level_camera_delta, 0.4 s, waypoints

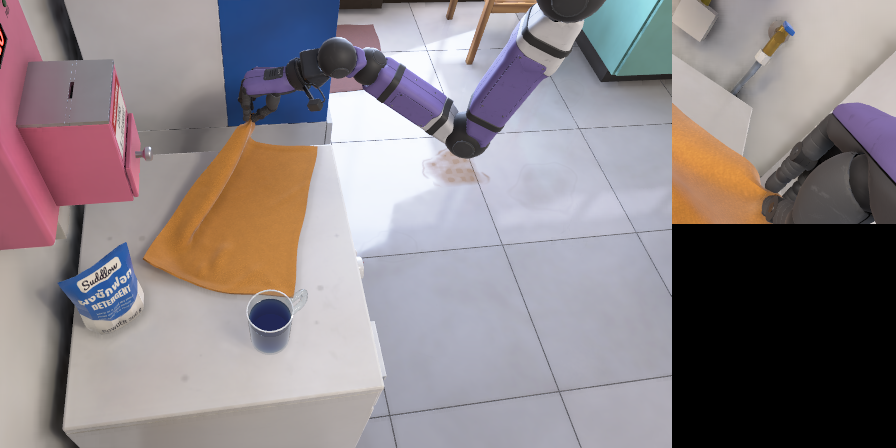R -101 881 894, -31 95 0, -95 -31 3, 0, tips 16 38 121, 22 53 121, 3 50 124, -12 47 120, -27 48 106. Base. Camera 1009, 8 81 58, 100 -9 0

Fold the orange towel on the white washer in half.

R535519510501505500500t506539474i497476488m503485491r500500500l500501500 B500500500
